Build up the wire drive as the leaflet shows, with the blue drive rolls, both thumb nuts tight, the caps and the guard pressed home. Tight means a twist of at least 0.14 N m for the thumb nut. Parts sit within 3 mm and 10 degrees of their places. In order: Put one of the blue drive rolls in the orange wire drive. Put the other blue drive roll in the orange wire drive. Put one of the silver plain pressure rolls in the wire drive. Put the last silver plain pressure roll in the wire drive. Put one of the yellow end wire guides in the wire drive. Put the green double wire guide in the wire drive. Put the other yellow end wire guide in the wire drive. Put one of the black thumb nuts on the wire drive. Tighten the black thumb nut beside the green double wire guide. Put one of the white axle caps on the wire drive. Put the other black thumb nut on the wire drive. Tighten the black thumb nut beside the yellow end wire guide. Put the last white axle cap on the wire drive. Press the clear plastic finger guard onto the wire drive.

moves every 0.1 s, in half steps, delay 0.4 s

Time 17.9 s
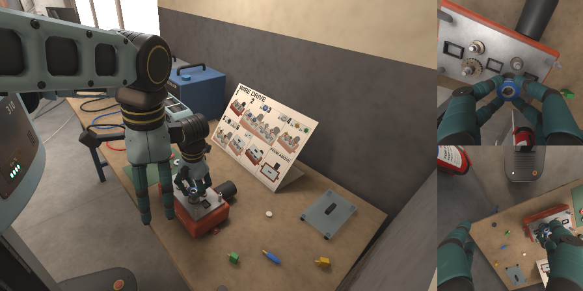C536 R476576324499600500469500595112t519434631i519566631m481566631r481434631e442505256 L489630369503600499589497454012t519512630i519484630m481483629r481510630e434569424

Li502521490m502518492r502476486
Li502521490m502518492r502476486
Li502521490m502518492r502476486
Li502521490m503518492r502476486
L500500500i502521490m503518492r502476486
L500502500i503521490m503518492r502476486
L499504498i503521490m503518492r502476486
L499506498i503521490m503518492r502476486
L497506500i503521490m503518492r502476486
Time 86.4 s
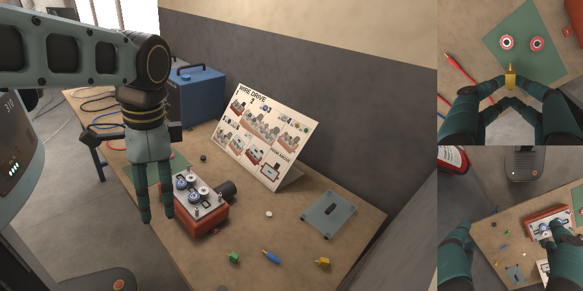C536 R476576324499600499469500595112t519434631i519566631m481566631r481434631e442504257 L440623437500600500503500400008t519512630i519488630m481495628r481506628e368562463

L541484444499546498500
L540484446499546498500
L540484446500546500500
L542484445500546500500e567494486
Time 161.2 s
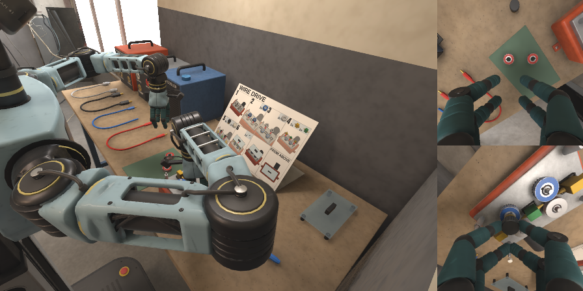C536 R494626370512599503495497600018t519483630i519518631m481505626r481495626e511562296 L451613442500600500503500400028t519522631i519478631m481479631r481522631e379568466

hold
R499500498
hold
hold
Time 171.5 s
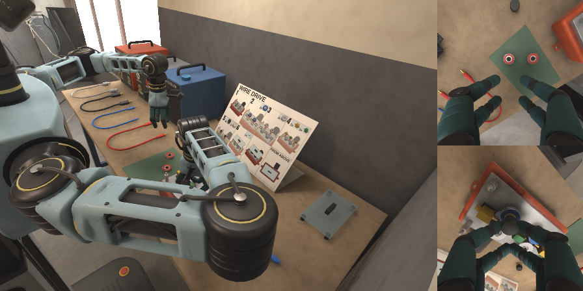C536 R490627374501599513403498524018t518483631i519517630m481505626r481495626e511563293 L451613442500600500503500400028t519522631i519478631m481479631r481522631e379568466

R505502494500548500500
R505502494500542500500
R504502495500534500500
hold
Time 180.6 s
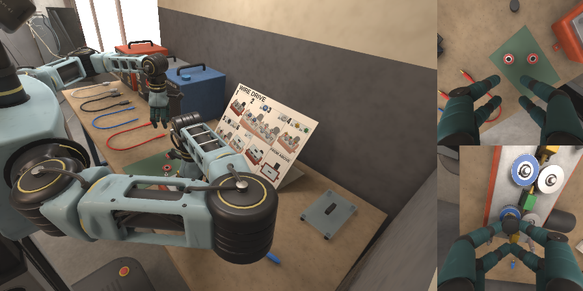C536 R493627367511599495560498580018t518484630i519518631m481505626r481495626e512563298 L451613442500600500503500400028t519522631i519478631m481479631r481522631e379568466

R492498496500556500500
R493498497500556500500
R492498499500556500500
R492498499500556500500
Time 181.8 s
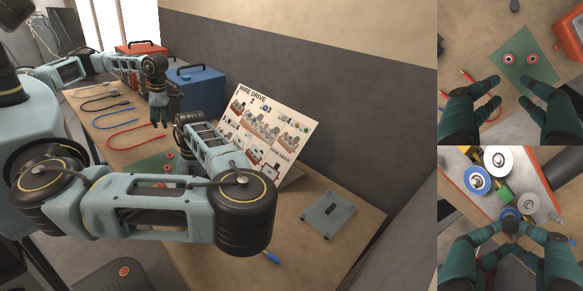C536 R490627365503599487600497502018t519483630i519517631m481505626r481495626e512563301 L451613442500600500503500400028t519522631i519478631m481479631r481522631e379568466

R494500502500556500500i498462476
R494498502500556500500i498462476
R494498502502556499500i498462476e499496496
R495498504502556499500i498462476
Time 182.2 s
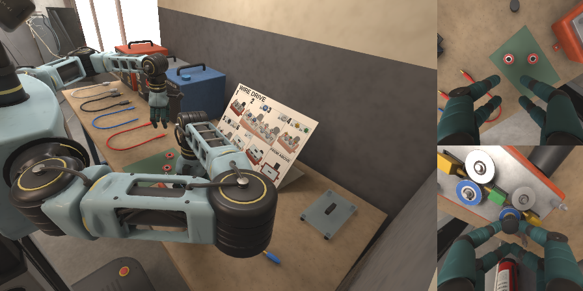C536 R488627365498599487595498468018t519483630i519517631m481505626r481495626e512564300 L451613442500600500503500400028t519522631i519478631m481479631r481522631e379568466

R495498504502556499500i498462476
R497498502500556500500i498462476
R498498504500556500500i498462476
R498498504500558500500i498462476
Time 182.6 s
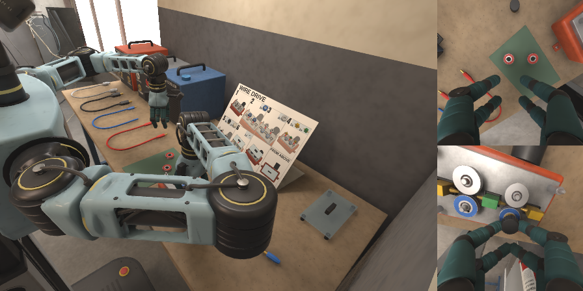C536 R487627365495599488580497440018t519483630i519517631m481505626r481495626e512564300 L451613442500600500503500400028t519522631i519478631m481479631r481522631e379568466

R498498504502558499500i498462476
R498500504502556499500i498462476
R498500504502556499500i498462476
R499498506500556500500i498462476e498496494
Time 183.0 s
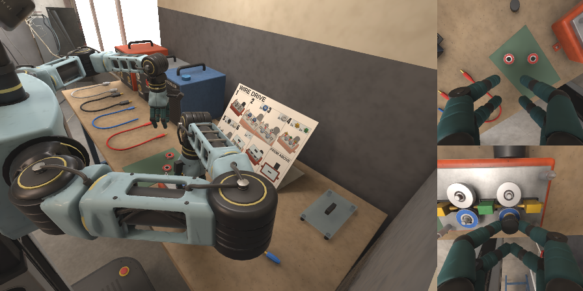C536 R486627366491599490558497419018t519483630i519517631m481505626r481495626e512564299 L451613442500600500503500400028t519522631i519478631m481479631r481522631e379567466

R499498506500556500500i498462476
R501498504500556500500t500526488i498462476
R501498504502556499500i498462476
R501498504502558499500i498462476
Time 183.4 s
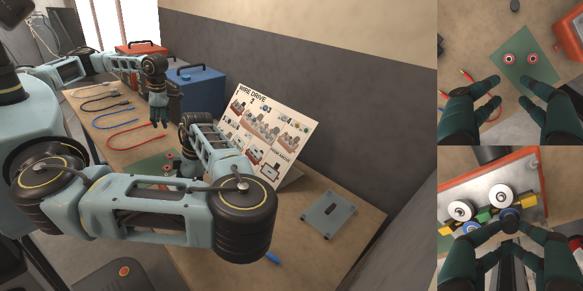C536 R485627368489599494530497405018t519483630i519517631m481505626r481495626e512564298 L451613442500600500503500400028t519522631i519478631m481479631r481522631e379568466

R502498503502558499500t500526487i498462476
R502500503500556500500i498462476
R504500502500556500500i498462476
R504498502500556500500i498463476
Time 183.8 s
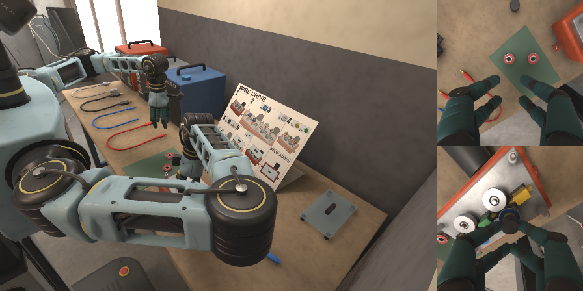C536 R485627369488599498499498400018t519483630i519517630m481505626r481495626e512564297 L451613442500600500503500400028t519522631i519478631m481479631r481522631e379569466

R504498502500556500500i498463476e499494491
R505498504500556500500i498463476
R507498503500556500500i498463476
R507498503500556500500i498463476
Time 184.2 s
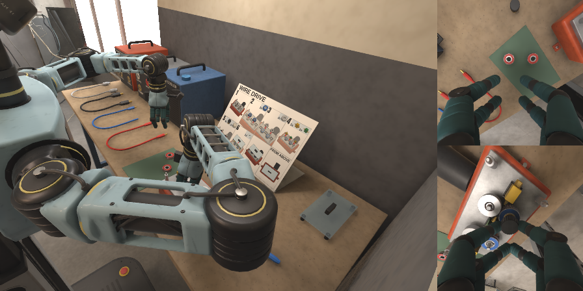C536 R485627370487599502468498405018t518483630i519517630m481505626r481495626e511564296 L451613442500600500503500400028t519522631i519478631m481479631r481522631e379568466

R508498501502556499500t501526487i498462476
R507498500500556500500i498462476
R507498500500556500500i498462476
R507498500500556500500i498462476
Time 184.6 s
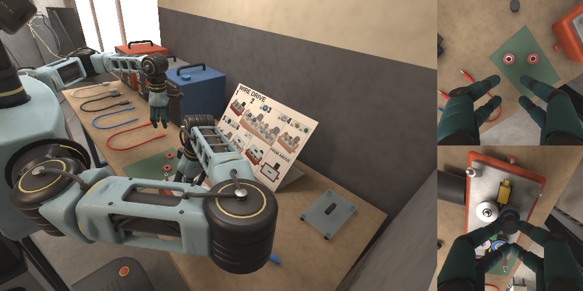C536 R485627372488599505440497420018t518483630i519517630m481505626r481495626e511564295 L451613442500600500503500400028t519522631i519478631m481479631r481522631e379568466

R507498500499556498500i498462476
R507498500499556498500i498462476
R509498499499556498500i498462476
R509498499500556500500i498462476e499492498
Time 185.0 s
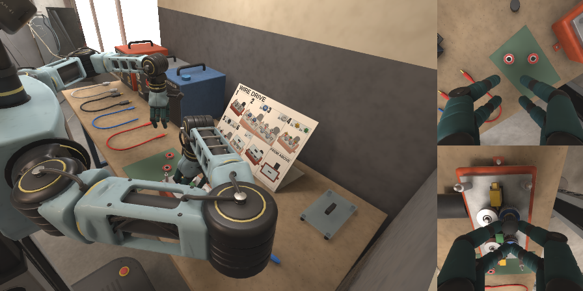C536 R486627373490599509418497442018t519483630i519517631m481505626r481495626e511564293 L451613442500600500503500400028t519522631i519478631m481479631r481522631e379568466

R508498497500556500500i498462476
R508498497500556500500i498462476
R509498496500556500500i498462475
R508498494500556500500i498462476
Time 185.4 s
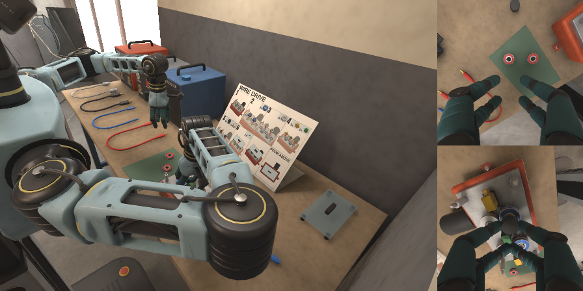C536 R488627374494599511404497470018t519483630i519517631m481505626r481495626e511564293 L451613442500600500503500400028t519522631i519478631m481479631r481522631e379568466

R510498493500556497500i498462475
R507498493499556498500i498462475
R507500493500556500500i498462475
R507500493500556500500i498462475
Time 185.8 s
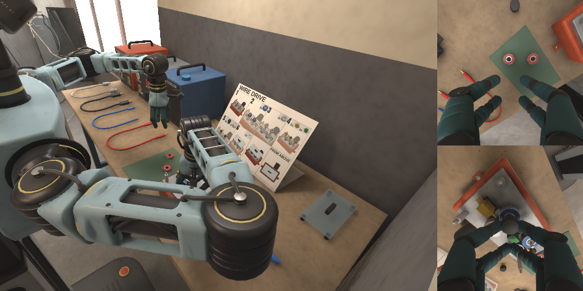C536 R489627374497599512400497498018t519483630i519517631m481505626r481495626e511563293 L451613442500600500503500400028t519522631i519478631m481479631r481522631e379568466

R506500491500554500500i498462475
R506500491499554498500i498462475
R506500491499554498500i498462475e502494506
R503500490500546500500i498462475
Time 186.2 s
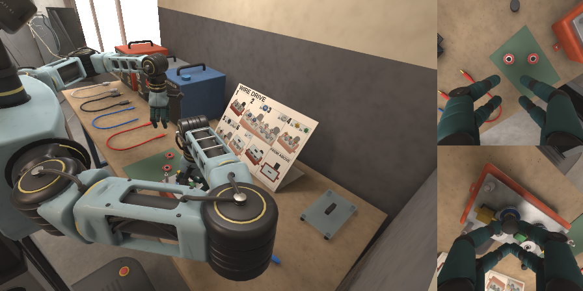C536 R491627374502599513406497533018t519483630i519517631m481505626r481495626e511563293 L451613442500600500503500400028t519522631i519478631m481479631r481522631e379568466

R501500492500536500500i497462475
R499500491500524500500i498462475
Ri498462475
R496500495i498462475
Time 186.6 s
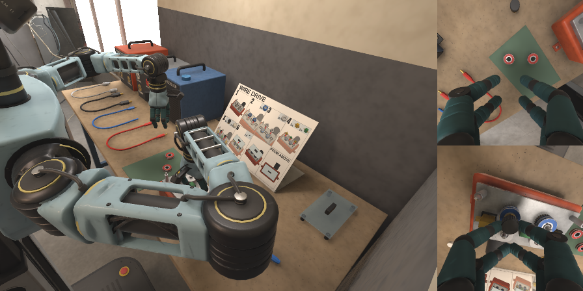C536 R492627373505599511419498559018t519483630i519517631m481505626r481495626e511563293 L451613442500600500503500400028t519522631i519478631m481479631r481522631e379568466

Ri498462475
Ri498462475
Ri498462475
Rt500514495i498479490m500487493r500513493
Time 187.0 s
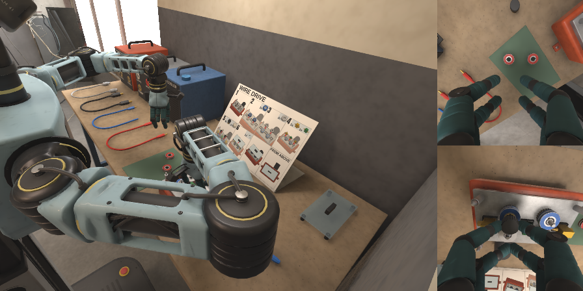C536 R492627373507599511426497568018t519483630i519517631m481505626r481495626e511563293 L451613442500600500503500400028t519522631i519478631m481479631r481522631e379568466

R496498495t500501500i500501500m500501500r500501500
R496496495t500498500i500502500m500502500r500498500
R498492497t500496500i500503500m500504500r500496500
R497490500500490500500t500492500i500506500m500511502r500488502
R497490502500474500500t500492500i500507500m500514503r500486503
R495492504500452500500t500496501i500505500m500513504r500486504
R491494504500428500500i500502500m500510503r500490503
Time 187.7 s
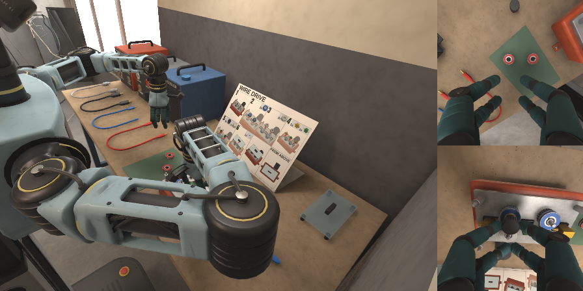C536 R492627372507599511426498568024t519481631i519521631m481508626r481493627e511563293 L451613442500600500503500400028t519522631i519478631m481479631r481522631e379568466

R486496505500412500500r500493502
R485498503500402500500m500504501e500498500
R484500502500398500500
R484500499500398500500
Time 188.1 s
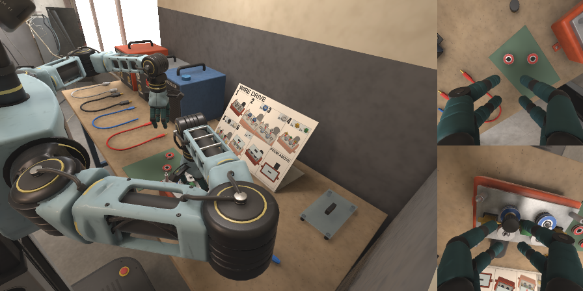C536 R492626373504599512413498550036t519474631i519527631m481522630r481478630e511563293 L451613442500600500502500400028t519522631i519478631m481479631r481522631e379568466

R485500496502396499500
R484498495502396499500
R485498493500396500500
R487498492500398500500
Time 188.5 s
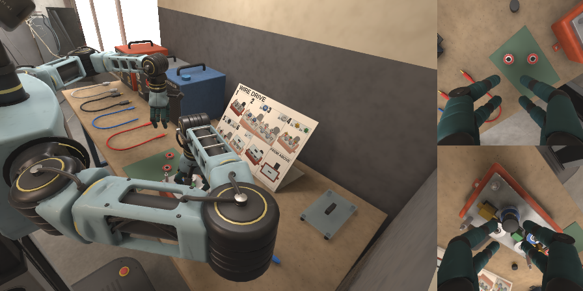C536 R489626373497599512400497497036t519474631i519527631m481525631r481475631e511563293 L451613442500600500503500400028t519522631i519478631m481479631r481522631e379567466

R486498491500398500500e502498513
R487500489500396500500
R489498488500396500500
R492498486500396500500
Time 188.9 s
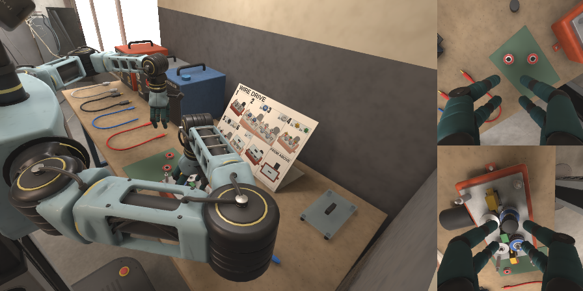C536 R487625372491599509418498442036t519474631i519527631m481525631r481475631e511564293 L451613442500600500503500400028t519522631i519478631m481479631r481522631e379567466

R495498484500396500500
R495500484500398500500e502498513
R497500485500398500500
R498498484500398500500
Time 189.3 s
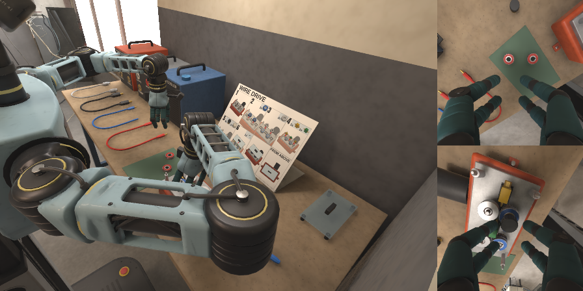C536 R485625370488599502463498407036t519474631i519527631m481525631r481475631e511564295 L451613442500600500503500400028t519522631i519478631m481479631r481522631e379568466

R501498484500396500500
R504498485500396500500
R506500488500396500500e502496513
R509500489500396500500
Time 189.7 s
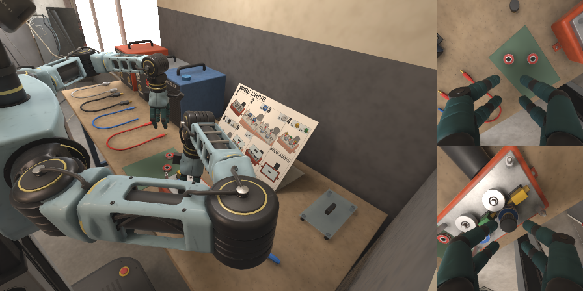C536 R485625368489599495520498402036t519474631i519527631m481525631r481474631e512563297 L451613442500600500503500400028t519522631i519478631m481479631r481522631e379568466

R510500490500398500500
R510500490500398500500
R511500495500398500500
R511500495500396500500
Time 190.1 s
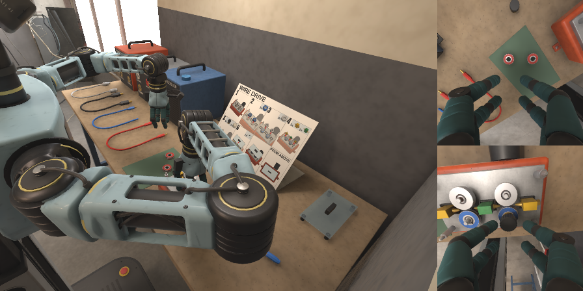C536 R487625366493599490570498429036t519474631i519527631m481525631r481474631e512563299 L451613442500600500503500400028t519522631i519478631m481479631r481522631e379568466

R513500498500396500500e499494506
R512498499500396500500
R513498501499396498500
R511498502499398498500
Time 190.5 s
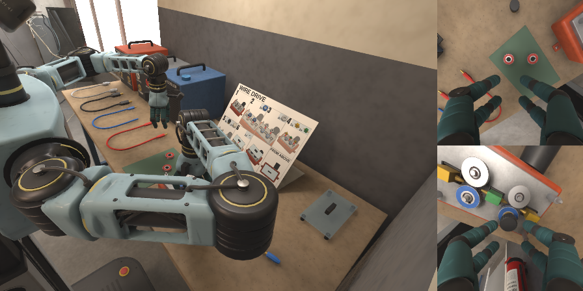C536 R489626365499599488596498472036t519474631i519527631m481525631r481474631e512564300 L451613442500600500503500400028t519522631i519478631m481479631r481522631e379568466

R511498505500398500500
R511498505500398500500
R510498507500396500500
R509498509500396500500e499496491
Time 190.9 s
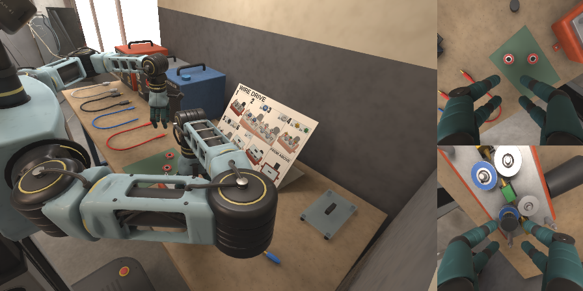C536 R491626365506599489596498529036t519474631i519527631m481525631r481474631e512563300 L451613442500600500503500400028t519522631i519478631m481479631r481522631e379568466

R507502513500396500500
R505506514500398500500
R501510512500406500500
R500512510502420499500
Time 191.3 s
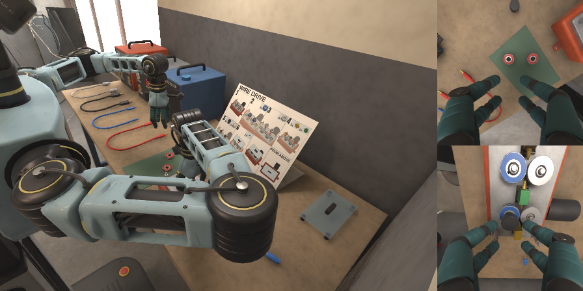C536 R493625367511599495558498581036t519474631i519527631m481525631r481474631e512563298 L451613442500600500503500400028t519522631i519478631m481479631r481522631e379568466

R497510507502444499500
R498506504500468500500
R498502501500486500500
hold
